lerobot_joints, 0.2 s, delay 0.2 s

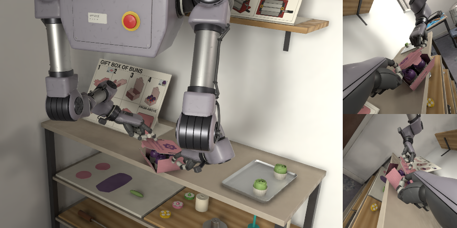R joints -32 3 104 64 -45 -95, 251 -139 30, 32 18 -93, 49 81 33, 0, tips 32 78 94, 26 109 122, 5 40 64, -11 38 58, -27 36 55. L joints -12 -6 99 49 -73 -82, 339 72 69, 10 -29 -95, -30 90 -31, 0, tips 33 -78 95, 27 -111 121, 5 -40 63, -11 -38 58, -27 -36 55. Torso joints 680. Base. Camera -1046 -421 764, 90 24 -36, 28 -96 4
{"right_j1.pos": -32.4, "right_j2.pos": 2.7, "right_j3.pos": 104.4, "right_j4.pos": 63.5, "right_j5.pos": -45.3, "right_j6.pos": -94.7, "right_grip.pos": 0, "right_thumb_x.pos": 32.3, "right_thumb_y.pos": 77.9, "right_thumb_z.pos": 94.4, "right_index_x.pos": 26.3, "right_index_y.pos": 109.1, "right_index_z.pos": 121.7, "right_middle_x.pos": 5.0, "right_middle_y.pos": 40.2, "right_middle_z.pos": 63.8, "right_ring_x.pos": -11.3, "right_ring_y.pos": 37.7, "right_ring_z.pos": 58.4, "right_little_x.pos": -26.9, "right_little_y.pos": 36.5, "right_little_z.pos": 54.6, "left_j1.pos": -12.0, "left_j2.pos": -5.6, "left_j3.pos": 98.8, "left_j4.pos": 48.9, "left_j5.pos": -73.5, "left_j6.pos": -82.3, "left_grip.pos": 0, "left_thumb_x.pos": 32.7, "left_thumb_y.pos": -77.8, "left_thumb_z.pos": 94.9, "left_index_x.pos": 26.6, "left_index_y.pos": -111.1, "left_index_z.pos": 120.9, "left_middle_x.pos": 5.0, "left_middle_y.pos": -40.3, "left_middle_z.pos": 63.5, "left_ring_x.pos": -11.3, "left_ring_y.pos": -37.9, "left_ring_z.pos": 58.4, "left_little_x.pos": -26.8, "left_little_y.pos": -36.1, "left_little_z.pos": 54.6, "t1.pos": 680.0, "forward.pos": 0.0, "left.pos": 0.0, "turn_left.pos": 0.0}

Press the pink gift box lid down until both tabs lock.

{"right_j1.pos": -32.2, "right_j2.pos": 2.4, "right_j3.pos": 104.4, "right_j4.pos": 63.1, "right_j5.pos": -45.5, "right_j6.pos": -94.5, "right_grip.pos": 0, "right_thumb_x.pos": 32.3, "right_thumb_y.pos": 77.7, "right_thumb_z.pos": 94.5, "right_index_x.pos": 26.4, "right_index_y.pos": 110.7, "right_index_z.pos": 121.5, "right_middle_x.pos": 5.0, "right_middle_y.pos": 39.8, "right_middle_z.pos": 64.1, "right_ring_x.pos": -11.0, "right_ring_y.pos": 37.8, "right_ring_z.pos": 58.3, "right_little_x.pos": -26.6, "right_little_y.pos": 36.6, "right_little_z.pos": 54.6, "left_j1.pos": -11.9, "left_j2.pos": -5.6, "left_j3.pos": 98.7, "left_j4.pos": 48.9, "left_j5.pos": -73.5, "left_j6.pos": -82.3, "left_grip.pos": 0, "left_thumb_x.pos": 33.0, "left_thumb_y.pos": -78.2, "left_thumb_z.pos": 95.7, "left_index_x.pos": 26.4, "left_index_y.pos": -108.4, "left_index_z.pos": 121.7, "left_middle_x.pos": 5.0, "left_middle_y.pos": -40.3, "left_middle_z.pos": 63.4, "left_ring_x.pos": -11.1, "left_ring_y.pos": -38.0, "left_ring_z.pos": 58.3, "left_little_x.pos": -26.6, "left_little_y.pos": -36.3, "left_little_z.pos": 55.0, "t1.pos": 680.0, "forward.pos": 0.1, "left.pos": 0.0, "turn_left.pos": 0.0}
